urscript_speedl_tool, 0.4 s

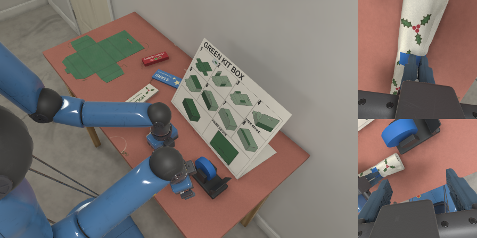R 16 766 342, 19 94 27, 33 20 -92, 92. L -48 889 503, 4 100 3, -78 5 -63, 7. Camera 919, 0 81 59, 100 0 0

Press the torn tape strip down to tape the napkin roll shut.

speedl(in_tool([0.000, 0.000, 0.000, 0.00, 0.00, 0.00]), a=5) # right
rq_move(6) # right
speedl(in_tool([0.001, 0.001, 0.000, 0.00, 0.00, 0.00]), a=5) # left
rq_move(232) # left
